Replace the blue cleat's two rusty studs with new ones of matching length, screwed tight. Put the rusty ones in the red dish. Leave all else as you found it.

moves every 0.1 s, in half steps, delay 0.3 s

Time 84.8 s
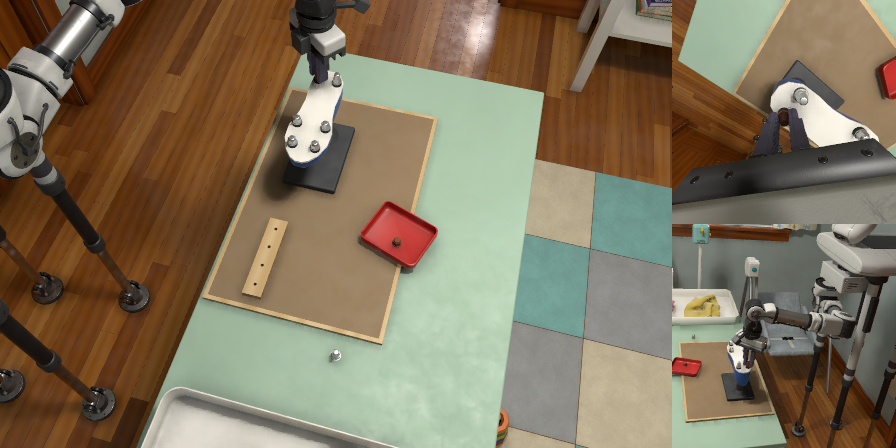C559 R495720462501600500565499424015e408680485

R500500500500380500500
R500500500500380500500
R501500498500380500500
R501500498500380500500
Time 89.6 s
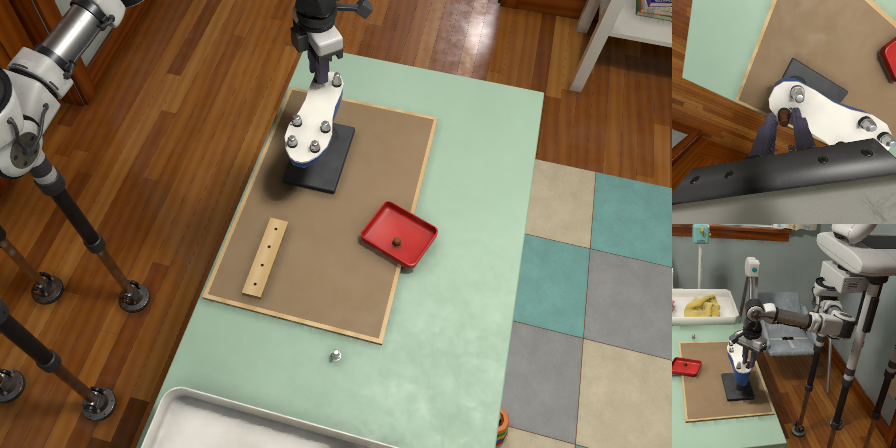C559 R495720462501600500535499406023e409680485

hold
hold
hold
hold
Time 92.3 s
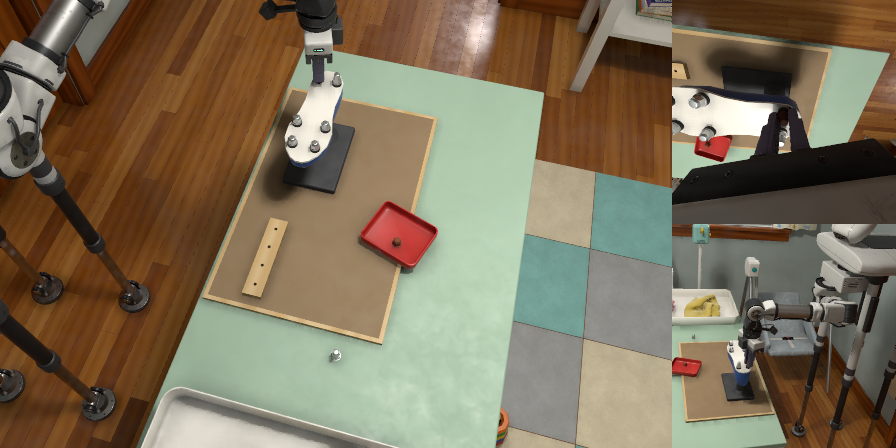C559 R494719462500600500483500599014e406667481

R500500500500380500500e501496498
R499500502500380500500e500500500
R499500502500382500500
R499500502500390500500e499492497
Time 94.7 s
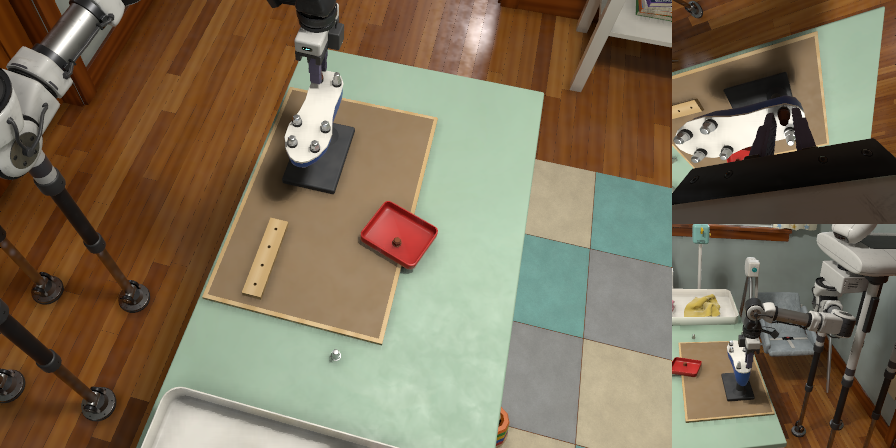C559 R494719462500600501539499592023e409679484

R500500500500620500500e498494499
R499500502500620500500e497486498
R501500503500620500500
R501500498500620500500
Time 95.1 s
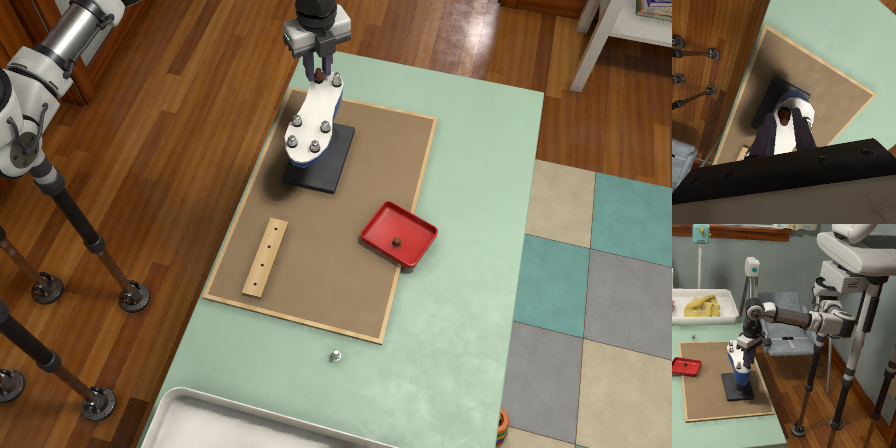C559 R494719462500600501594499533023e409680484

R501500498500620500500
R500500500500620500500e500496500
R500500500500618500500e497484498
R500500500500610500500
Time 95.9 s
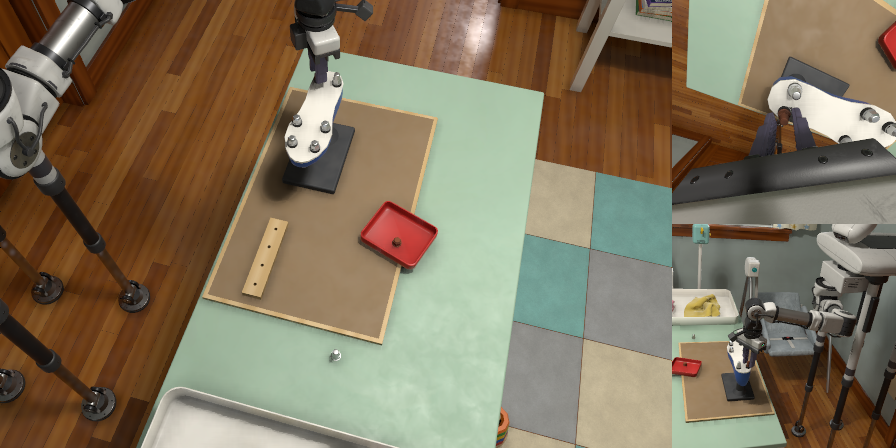C559 R495719462501600499526499403023e408678484

hold
hold
hold
hold
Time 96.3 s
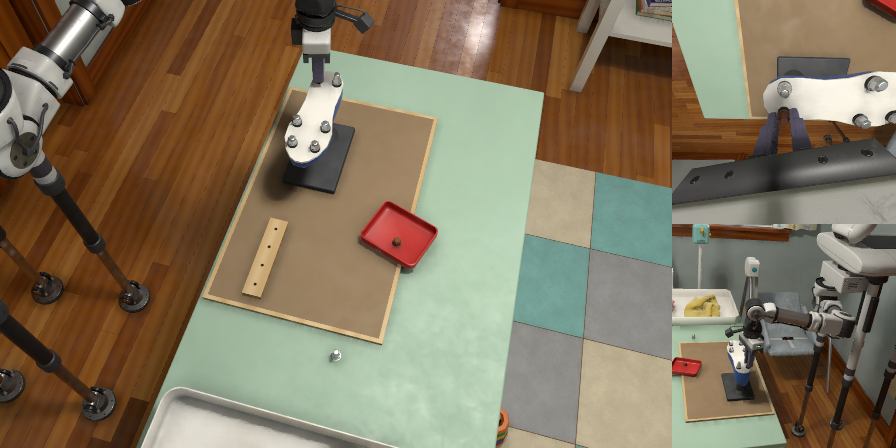C559 R495719462501600499498499400016e408679484

hold
R499500502500486500500
R499500502500466500500
R499500502502432501500
R500500500502402501500
R500500500500384500500
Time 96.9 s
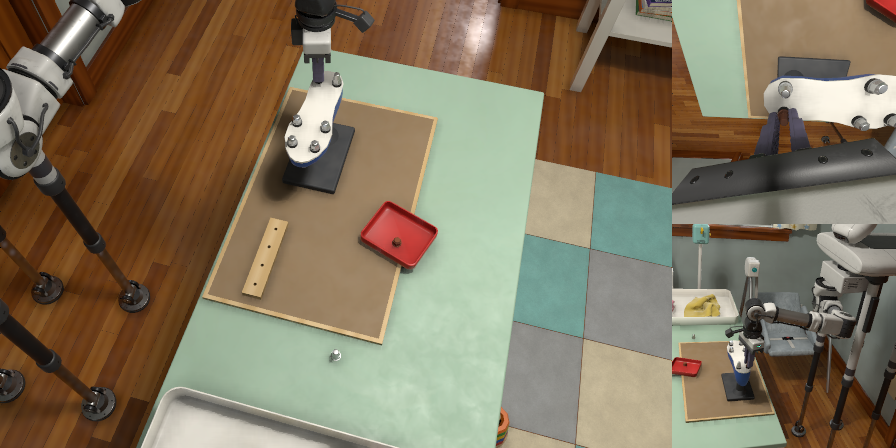C559 R495719462501600499504499400015e408679484

R499500502500380500500
R499498502500380500500
R499498502500380500500
R500500500500380500500
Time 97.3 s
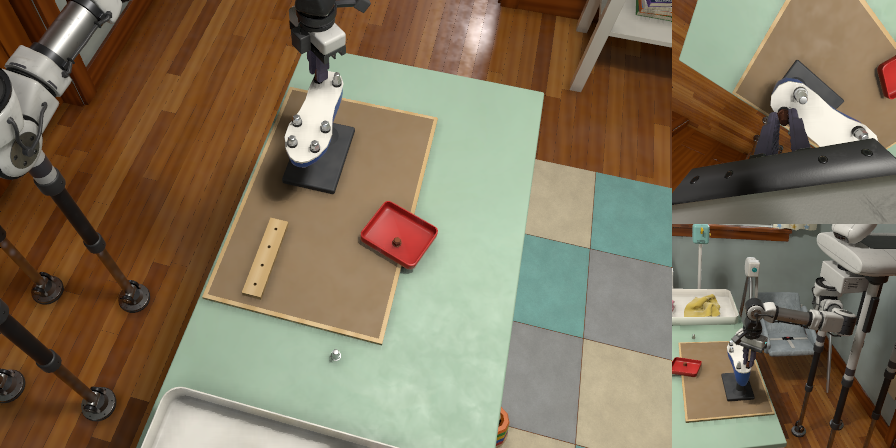C559 R495719462501600500566499425015e408677484

R500500500500380500500
R499500502500380500500
R499500502500380500500
R499500502500380500500
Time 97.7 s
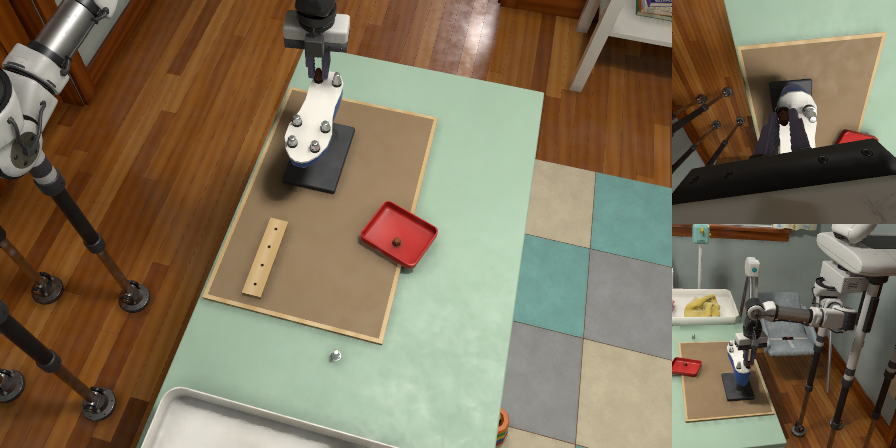C559 R494719463501600501600499498015e407673483

R499500502500380500500
R499500502500380500500e500488496
R499500502500380500500e501496498
R499500502500380500500
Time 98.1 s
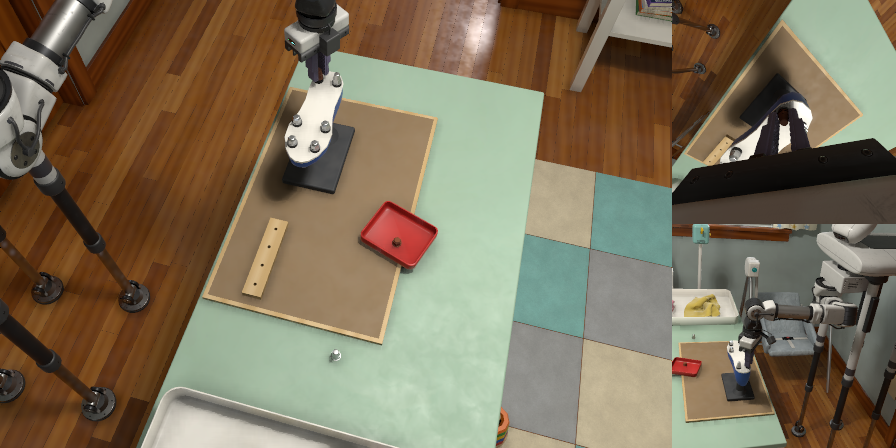C559 R494719462500600501569499572015e406669482

R500500500500380500500e502502501
R500500500500380500500
R499500502500380500500e501496498
R499500502500380500500e502504501
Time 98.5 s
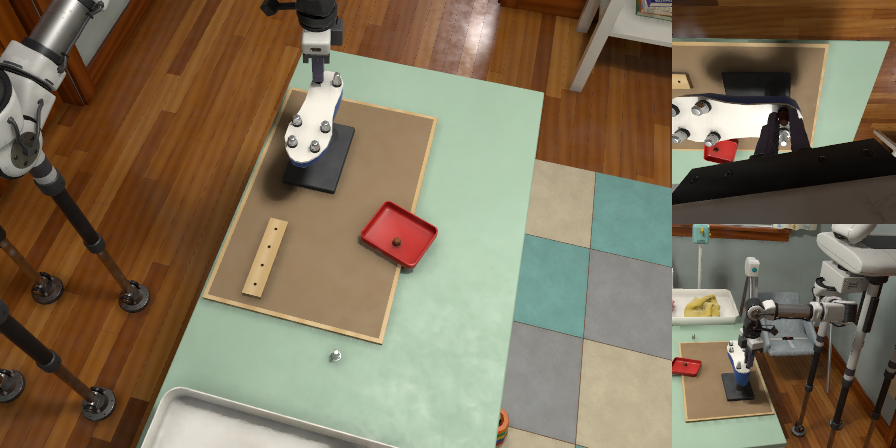C559 R494719462500600500493500600015e406667481

R501500503500380500500
R499500502500380500500e499492497
R499500502500380500500e499502502
R501500503500380500500e501506503
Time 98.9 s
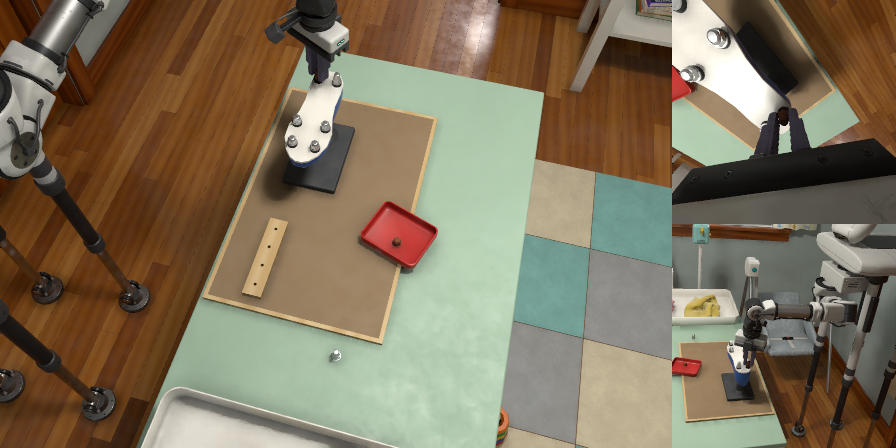C559 R494719462499600500421500562015e406667481

R501500503500386500500
R502500501500412500500
R499500502500444500514e500500500
R499500502500472500508
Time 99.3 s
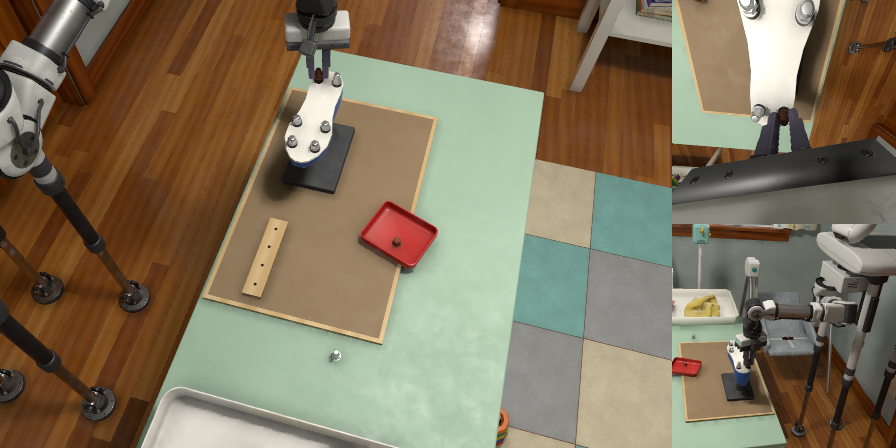C559 R494719462500600499401500484015e406667482

R499500502500494500500
R499500502502532501500
R499500502502570501500
R501500498500600500500
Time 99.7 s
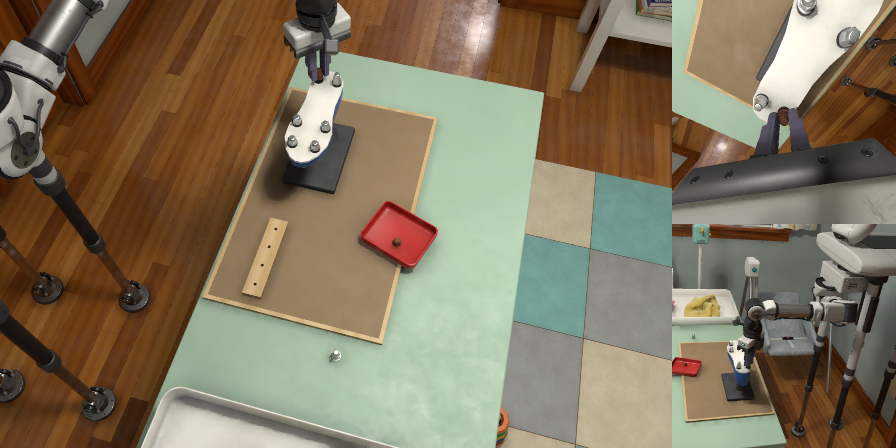C559 R495719462500600499414499450015e406667481

R501500498498614499500
R500500500500620500500
R500500500500620500500
R500500500500620500500
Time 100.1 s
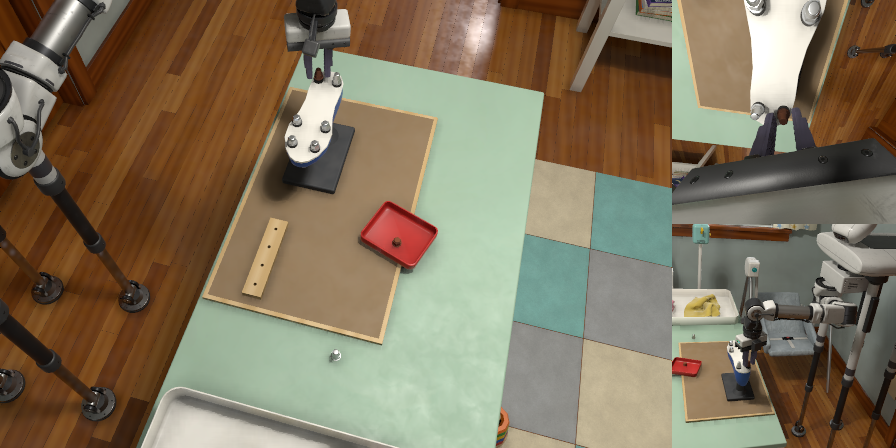C559 R494719462499600499400499498023e407669482

R500500500500620500500
R500500500500620500500
R500502500500620500500
R500500500500620500500
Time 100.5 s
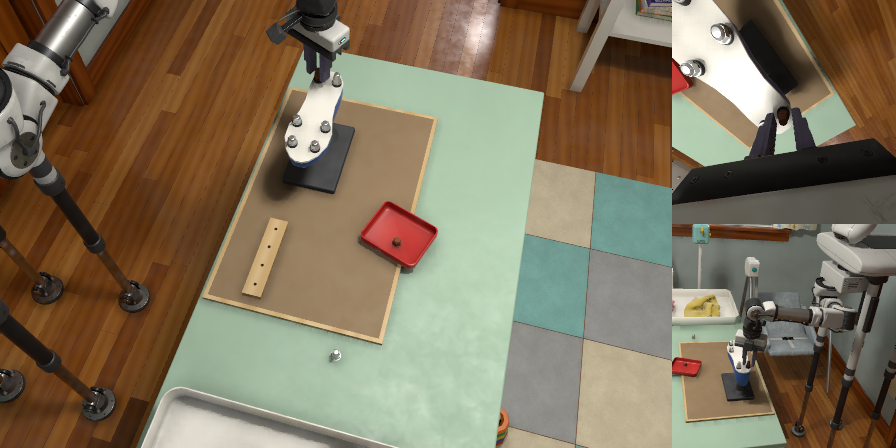C559 R494719462499600500432499573023e407673483

R500500500500620500500
R500500500500620500500
R500502500500620500500
R500500500500620500500e497496501
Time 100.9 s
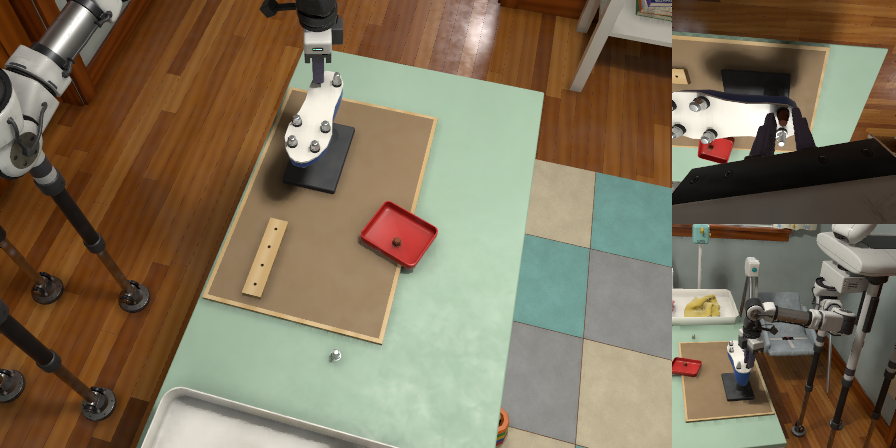C559 R494719462499600501508499600023e408676484

R500500500500620500500
R500498500500618500500
R500502500499620502500
R500500500500620500500e502506501
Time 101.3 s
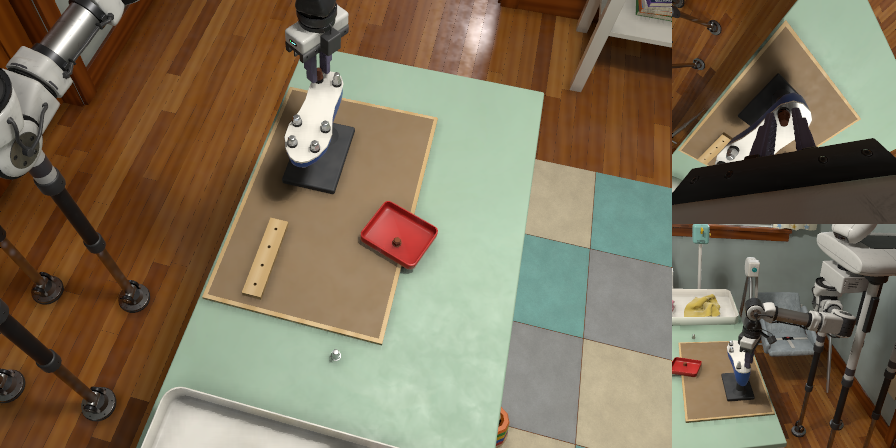C559 R494719463500600501579499561023e408678484

R500500500500620500500e497486498
R500500500500620500500
R500500500500620500500
R500502500500620500500
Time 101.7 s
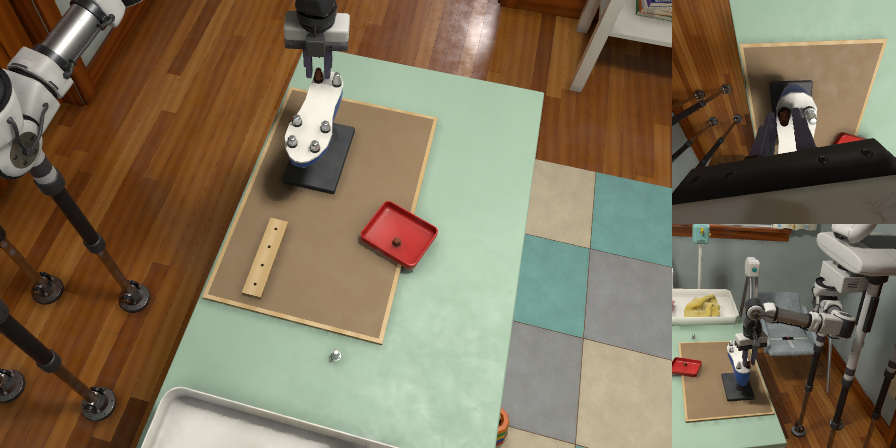C559 R494719463501600501598499482023e409680484

R500500500500618500500
R500500500500610500500
R501500498500594500477
R500500500500560500500
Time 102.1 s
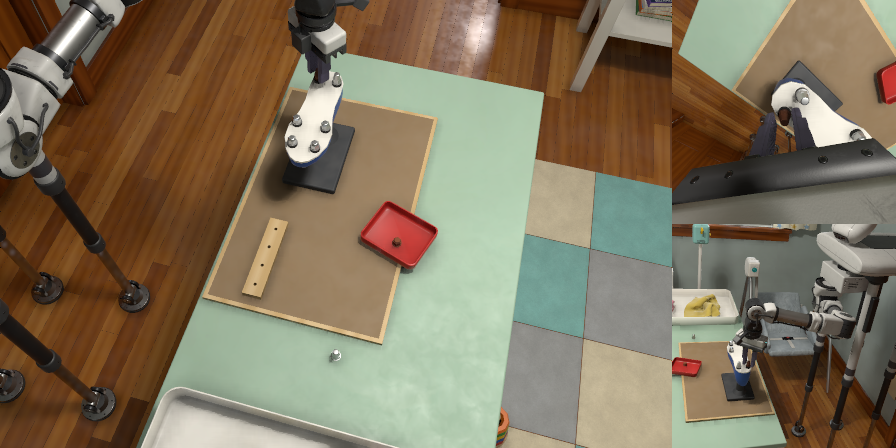C559 R495719463501600500553499415023e408680485

R500500500500528500500
hold
hold
hold
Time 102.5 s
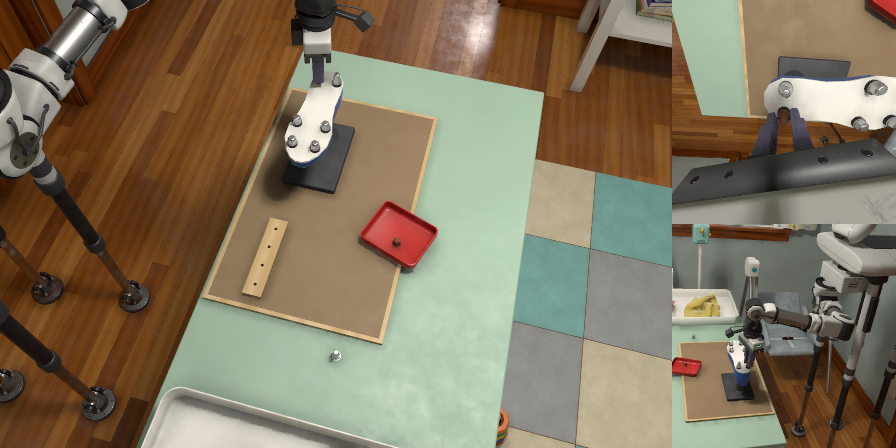C559 R495719462501600499501499400016e409682485

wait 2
R500500500502484501500
R499498502502462501500
R499498502500428500500
R499498502500400500500
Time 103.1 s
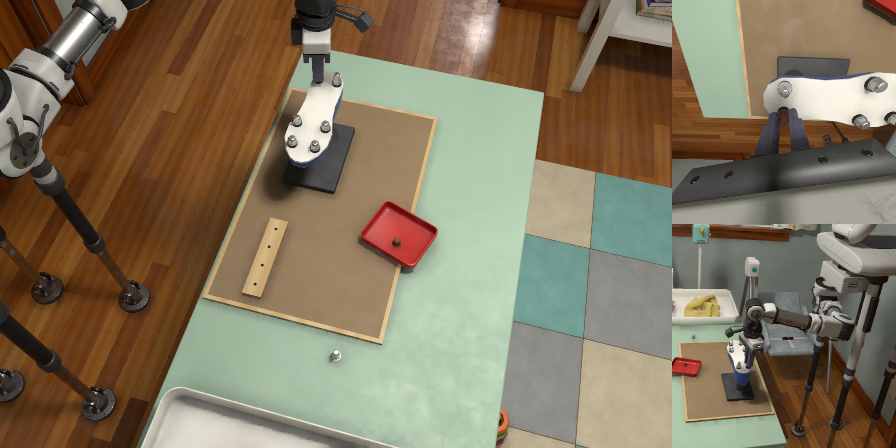C559 R495719462501600499499499400014e409682485

R500498500500384500500
R500498500500380500500
R500498500500380500500
R500498500500380500500
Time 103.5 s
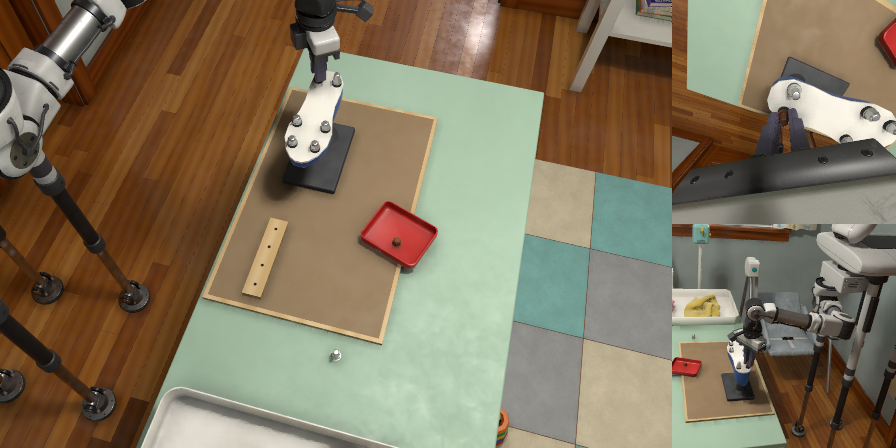C559 R495719462501600500542499409014e409680485

R499498502500380500500
R499498502500380500500
R499498502500380500500
R500496500500380500500
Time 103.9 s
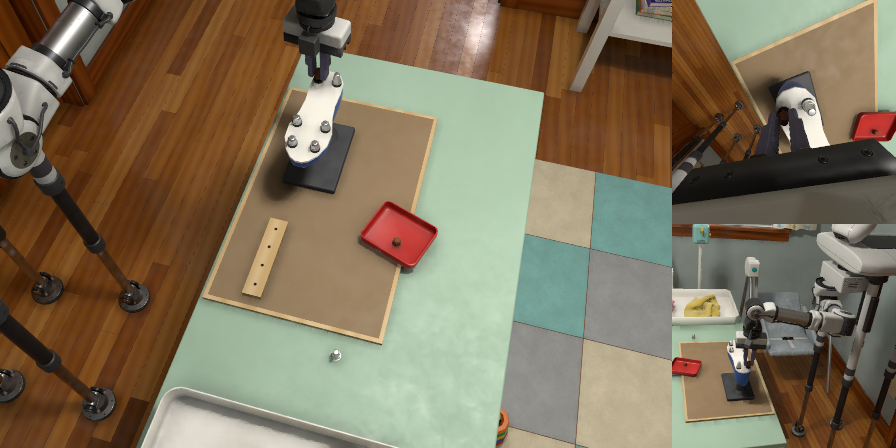C559 R495719462501600500595499470014e408677484

R500496500502380501500
R500498500500380500500
R500498500500380500500
R500498500500380500500
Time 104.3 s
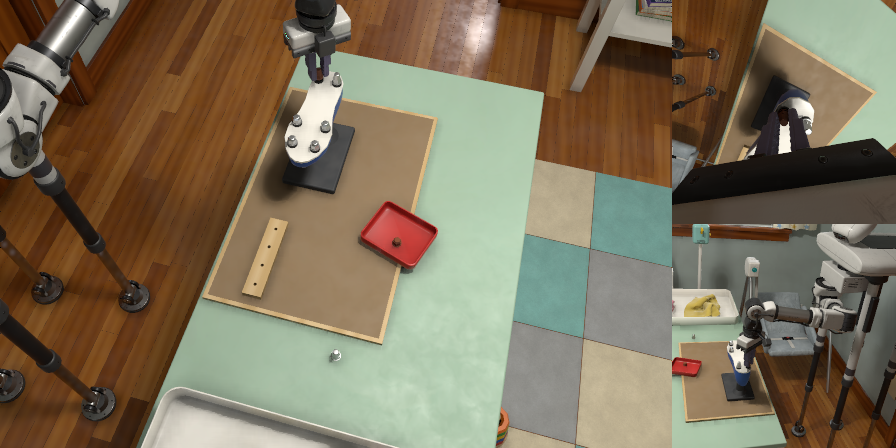C559 R494719462500600501586499551014e407674483

R499498502500380500500
R499498502500380500500
R499498502500380500500e499492497
R500498500500380500500
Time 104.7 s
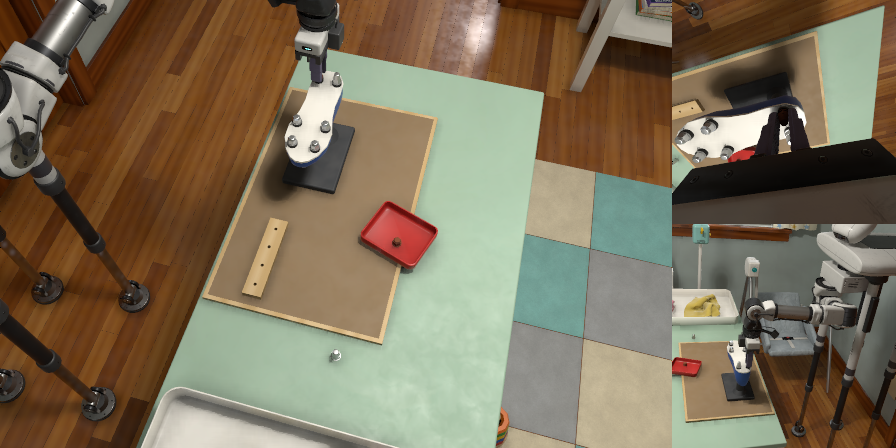C559 R494719462499600501520500598014e407669482

R500498500500380500500e501506503
R500498500500380500500e501508503
R500498500500380500500
R500496500500380500500e498496499
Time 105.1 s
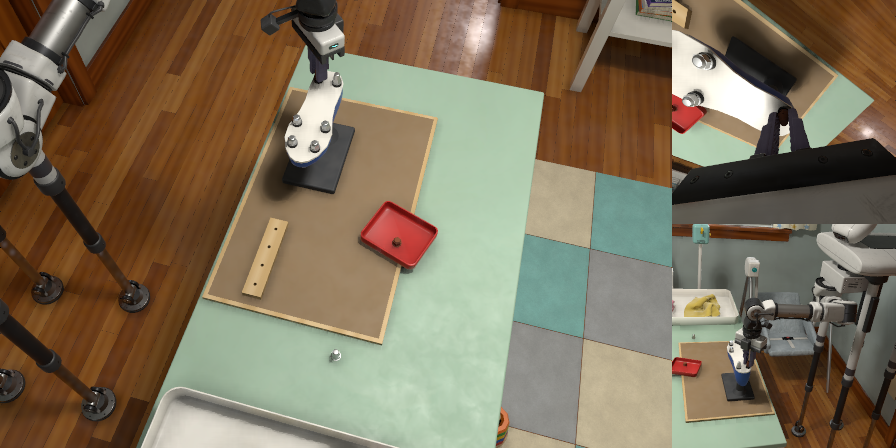C559 R494719462499600500441500581014e406667481

R500494500500380500500e500500500
R500492500500384500500
R500492500500410500500
R500492500500440500500
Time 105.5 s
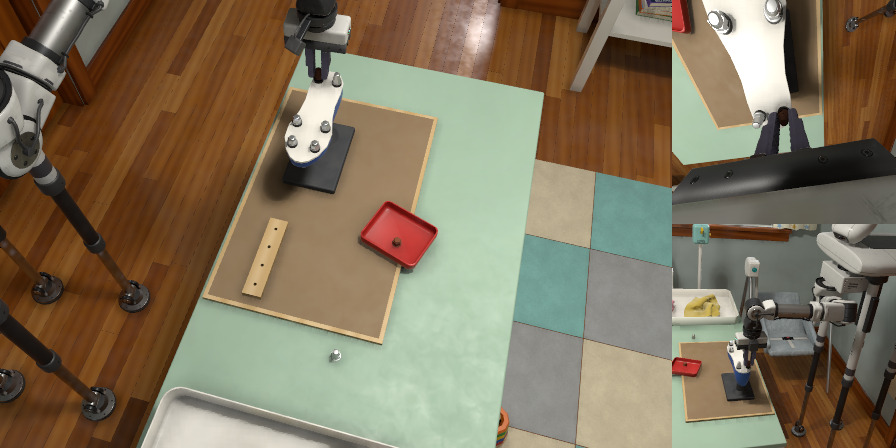C559 R494719462499600499401499511014e406667481

R499498502500472500500
R502500501500490500500
R500500500
hold
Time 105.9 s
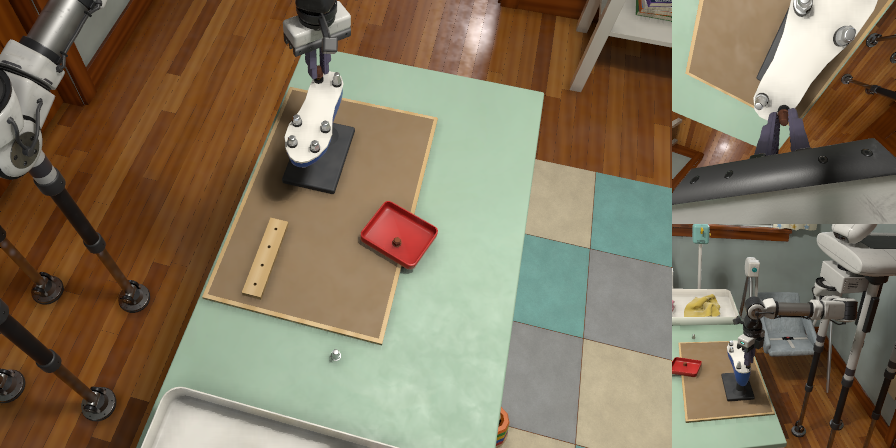C559 R495718462500600499414499449014e406665480

hold
R501482498
R504464493500502500500
R515454474500510500500
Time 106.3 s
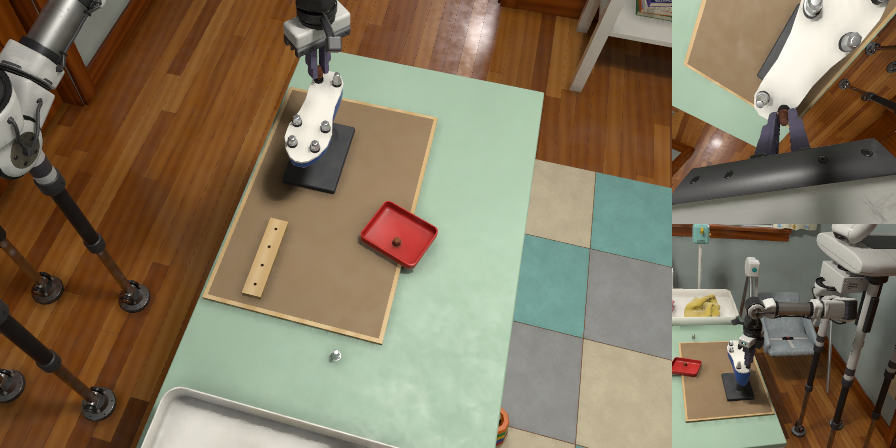C559 R495718462500600499416499446014e406664480

R530462453500518500500
R547488428500524500500
R557516415500526500500
R559538412500528500500
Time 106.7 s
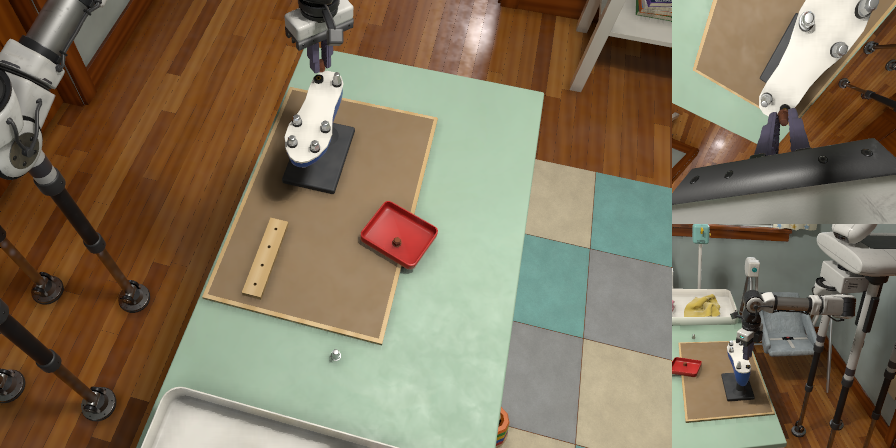C559 R496711459500600499414499449014e407662478

R558546413500528500500
R555550414501530498500
R556550412501530498500
R556550412501528498500
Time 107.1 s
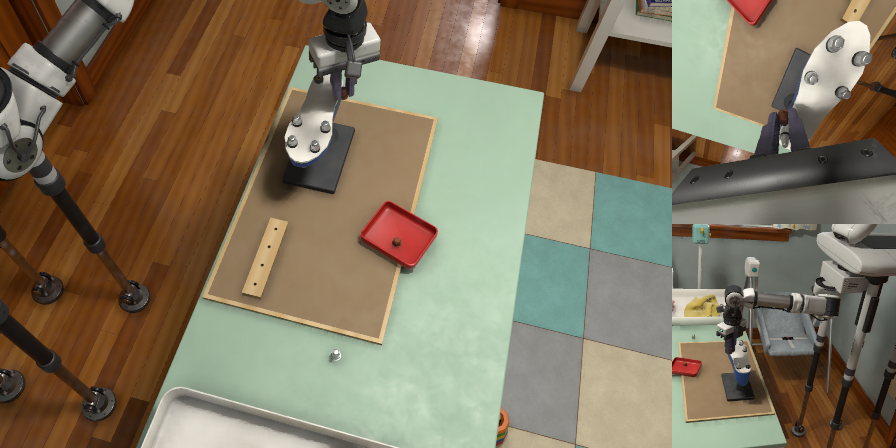C559 R507714442499600499406499466014e420664471

R557548411500528500500
R554552411500528500500
R554554411498528499500
R551562421499528497500
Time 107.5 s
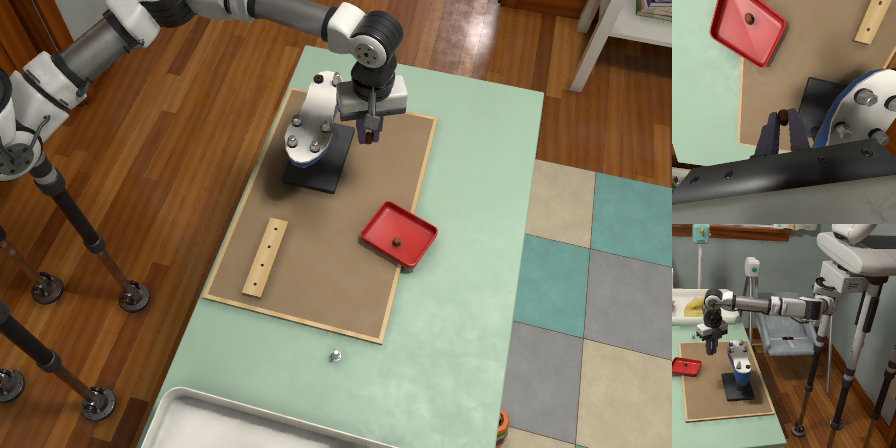C559 R519725425499600500401499485014e433670460

R545568431499526497500
R530572453501522498500
R516568472500516500500
R506554490
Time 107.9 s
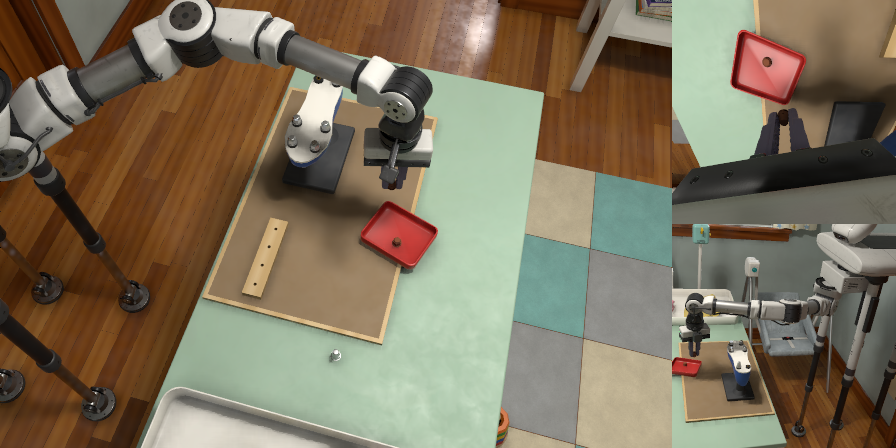C559 R529736408499600499400499505014e445678446

R501538498
R500518500
hold
hold
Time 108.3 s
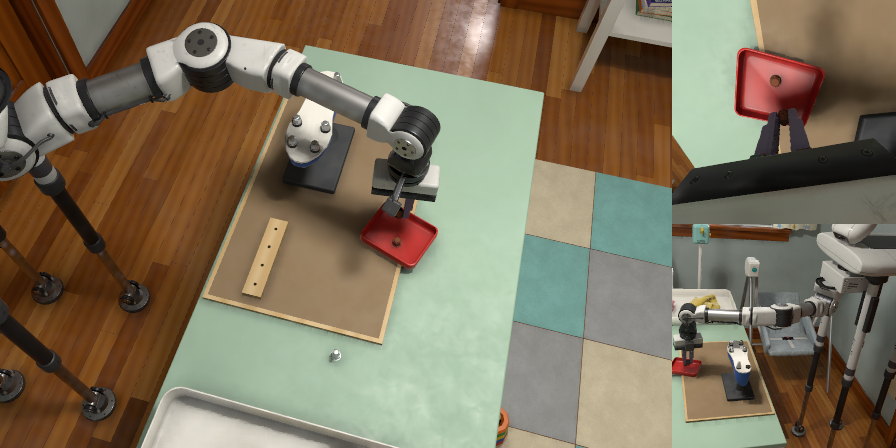C559 R532749403499600499401499515014e450686439

hold
R500510500
R500522500
R501528498
R501526498
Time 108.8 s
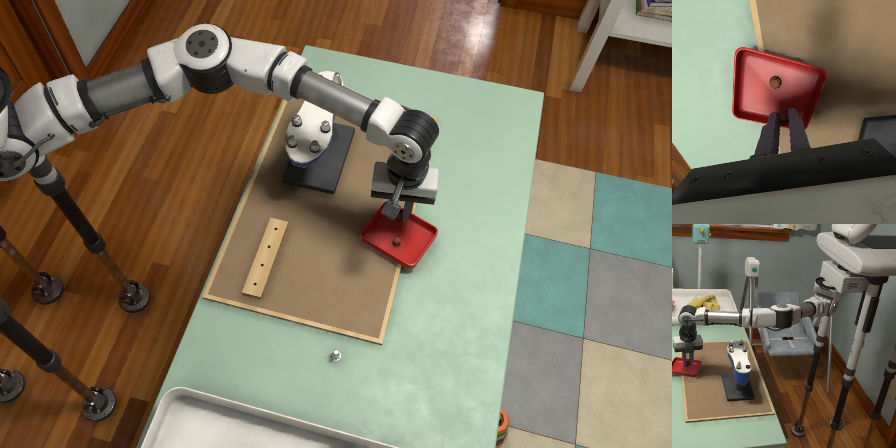C559 R532750403499600499401499515014e450687440

R500518500
R499512502501502498515
R500506500501502498510
R500502500500500500500
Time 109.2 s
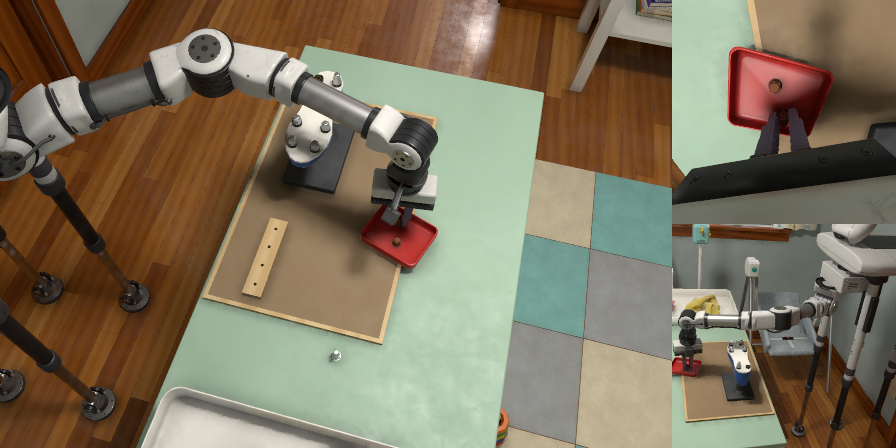C559 R532755402499600499401499515014e450690439

hold
hold
hold
hold
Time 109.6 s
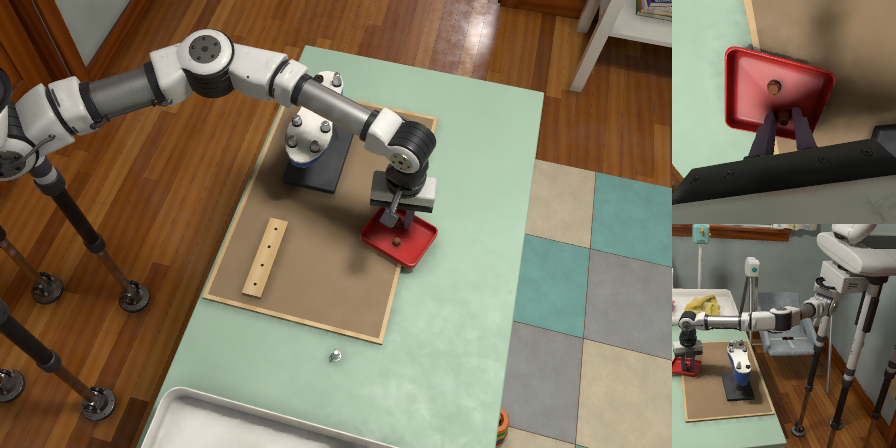C559 R532756402499600500401500515024e450690440

hold
R499484497
R496466491500502500500
R484460468500508500500
R473470443500518500500
R462482418500530500500
R456490405500540500500
